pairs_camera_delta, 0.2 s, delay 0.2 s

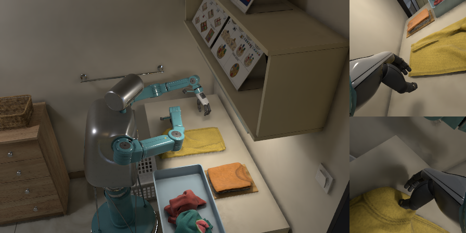R -8 65 2161, 3 80 60, 0 -60 80, 36, tips 14 21 124, 21 72 125, 4 72 125. L 189 -30 2137, 3 80 60, -65 -44 62, 37, tips 15 -21 124, 21 -73 126, 4 -73 125. Base. Camera 1378, -3 -80 -60

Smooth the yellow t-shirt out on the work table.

R: position x=+1 y=+4 z=+4 rotation rx=+0.1 ry=+0.1 rz=+0.0 grip=+1 thumb thumb_x=+0 thumb_y=+0 thumb_z=+0 index index_x=+0 index_y=+0 index_z=+0 middle middle_x=+0 middle_y=+0 middle_z=+0 | L: grip=-1 thumb thumb_x=+0 thumb_y=+0 thumb_z=+0 index index_x=+0 index_y=+0 index_z=+0 middle middle_x=+0 middle_y=+0 middle_z=+0
